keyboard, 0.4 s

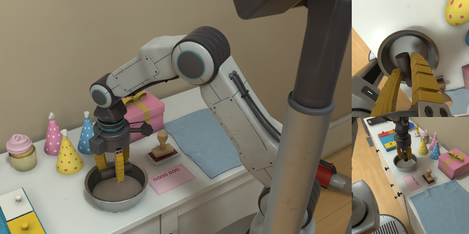R -147 733 807, 0 100 0, -43 0 90, 39. Camera 810, 1 57 82, 100 -1 0

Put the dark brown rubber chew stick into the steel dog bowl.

> f15 x10
